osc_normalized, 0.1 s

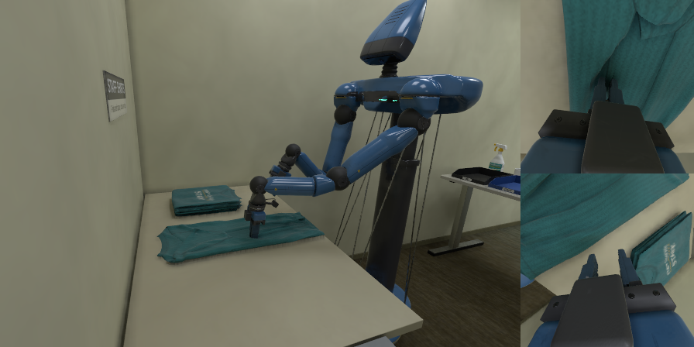R 530 -134 136, 50 0 -87, 84 -26 48, 40. L 679 63 23, 6 -7 -100, 0 -100 7, 10. Base. Camera 1007 1014 571, -33 -90 -27, -94 34 3

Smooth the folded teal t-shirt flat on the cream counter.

[0.000, 0.000, 0.000, 0.000, 0.000, 0.000, 0.15, 0.000, 0.008, -0.002, -0.006, -0.001, 0.000, 0.86, 0.000, 0.000, 0.000]
